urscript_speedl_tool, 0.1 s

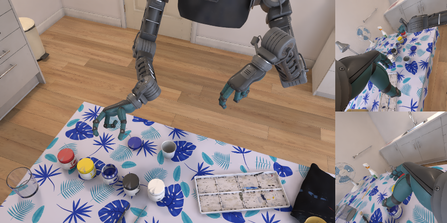R -189 737 552, -16 42 -89, -98 1 18, 72, tips 15 3 124, 24 90 125, 6 90 125, -10 40 66. L 242 630 629, 1 100 -2, 86 0 50, 80, tips 15 1 124, 24 -94 126, 6 -94 125, -10 -40 66. Base. Camera 919, 2 74 67, 100 -2 0

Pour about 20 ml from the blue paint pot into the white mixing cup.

speedl(in_tool([-0.090, 0.000, 0.044, 0.00, 0.00, 0.00]), a=5) # right
rq_move(63) # right
set_thumb([0.000, 0.000, 0.000]) # right
set_index([0.000, 0.000, 0.000]) # right
set_middle([0.000, 0.000, 0.000]) # right
set_ring([0.000, 0.000, 0.000]) # right
speedl(in_tool([0.002, -0.001, 0.087, 0.00, 0.00, 0.00]), a=5) # left
rq_move(42) # left
set_thumb([0.000, 0.000, 0.000]) # left
set_index([0.000, 0.000, 0.000]) # left
set_middle([0.000, 0.000, 0.000]) # left
set_ring([0.000, 0.000, 0.000]) # left
set_base([0.000, 0.000, 0.00])
